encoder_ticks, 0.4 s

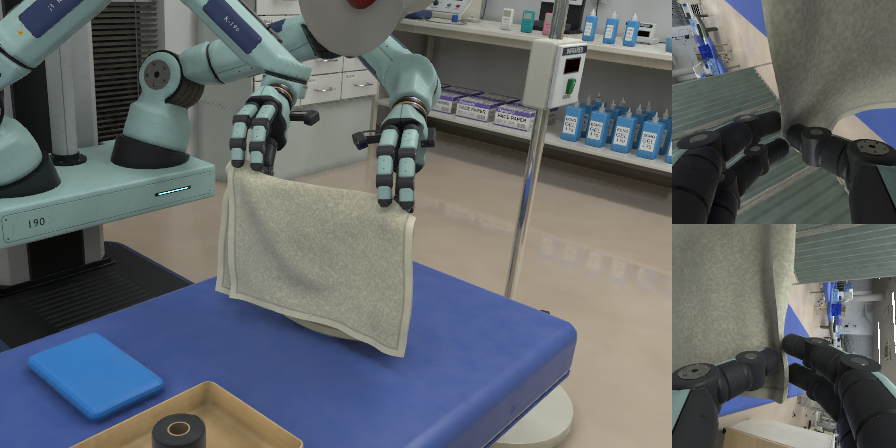R joints -64 59 -28 91 -88 94 109, 611 -25 256, 52 -78 -35, 8 -36 93, 1, tips 0 -14 175, 15 7 179, -15 12 177. L joints 20 58 45 68 -11 34 -83, 861 29 254, 50 -75 -44, -10 46 -88, 0, tips 0 14 175, 15 -9 176, -15 -6 178. Torso joints 153. Camera 1395 -731 569, -60 71 -36, 74 66 7
1320,2718,1735,3084,1042,3116,3293,1,0,-14,175,15,7,179,-15,12,177,2277,2703,2561,2822,1920,2433,1105,0,0,14,175,15,-9,176,-15,-6,178,153

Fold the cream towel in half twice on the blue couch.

1320,2693,1692,3137,988,3108,3296,0,0,9,163,15,-17,167,-15,-6,169,2240,2738,2587,2781,1938,2417,1115,0,0,-9,163,15,5,169,-15,16,166,152
